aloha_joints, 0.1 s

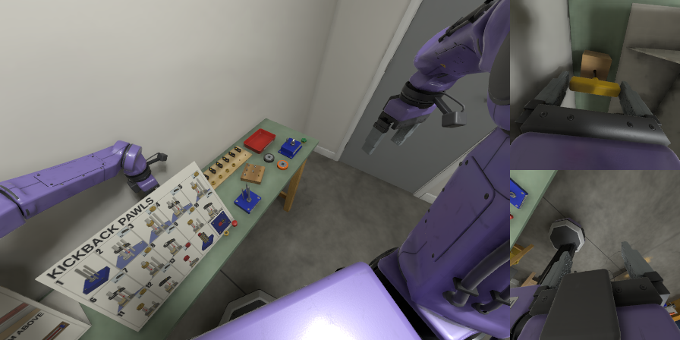R joints 170 -9 -49 111 38 -82 -30, 341 -477 372, 0 0 -100, 0 -100 0, 94. L joints 104 32 58 79 85 82 -48, 585 197 120, 0 0 -100, -90 -44 0, 91. Torso joints 835. Base. Camera 123 -27 687, 61 -22 -76, -35 -94 0
[1.823, 0.556, 1.005, 1.371, 1.478, 1.429, -0.830, 0.97, 2.962, -0.156, -0.851, 1.937, 0.666, -1.435, -0.517, 1.00, 0.835, 0.000, 0.000, 0.000]

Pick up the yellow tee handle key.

[1.822, 0.556, 1.005, 1.371, 1.478, 1.429, -0.830, 0.54, 2.962, -0.156, -0.850, 1.937, 0.666, -1.435, -0.516, 1.00, 0.835, 0.000, 0.000, 0.000]
